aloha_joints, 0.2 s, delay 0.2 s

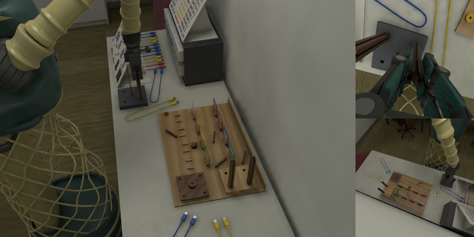R joints 126 -7 36 118 -66 -27 97, 532 100 1008, -1 1 -100, -10 -99 0, 17. Torso joints 837. Base. Camera 367 -1327 2068, 17 70 -70, 96 -29 -5
[2.191, -0.125, 0.629, 2.053, -1.144, -0.472, 1.688, 0.15, 0.837, 0.000, 0.000, 0.000]

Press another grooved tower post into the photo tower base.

[2.185, -0.137, 0.618, 2.050, -1.151, -0.457, 1.695, 0.00, 0.837, 0.000, 0.000, 0.000]
